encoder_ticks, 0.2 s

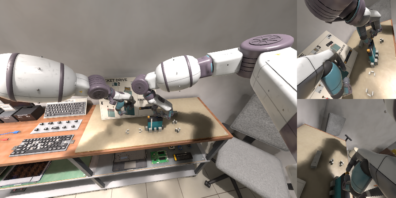R joints 127 38 -115 112 102 -107 -168, 582 -210 131, 0 0 -100, -52 -85 0, 2, tips 24 42 133, 27 73 135, 9 55 93. L joints 137 34 -126 112 -99 29 -149, 676 -9 145, 0 0 -100, -60 80 0, 13, tips 24 -34 133, 26 -82 135, 9 -54 93. Torso joints 473. Camera 204 -22 587, 77 -21 -61, -26 -97 0
3496,2483,741,3318,3205,827,135,2,24,42,133,27,73,135,9,55,93,3609,2433,616,3321,920,2372,353,13,24,-34,133,26,-82,135,9,-54,93,473

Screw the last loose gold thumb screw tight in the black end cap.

3496,2484,741,3319,3205,827,135,0,25,49,130,28,67,132,9,54,89,3609,2433,616,3321,920,2373,353,13,24,-34,133,26,-82,135,9,-54,93,473
